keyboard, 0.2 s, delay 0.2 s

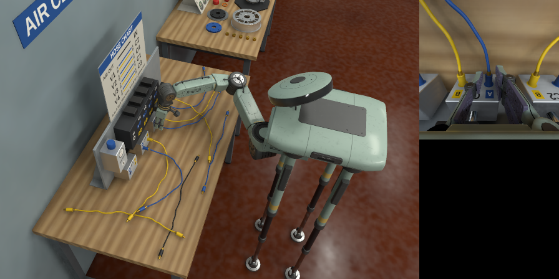R -195 1468 1332, -20 98 6, -27 0 -96, 26. Base. Camera 1528, 3 76 64, 100 -4 0

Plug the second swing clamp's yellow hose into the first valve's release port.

> d18 r14 s34 q3 x3
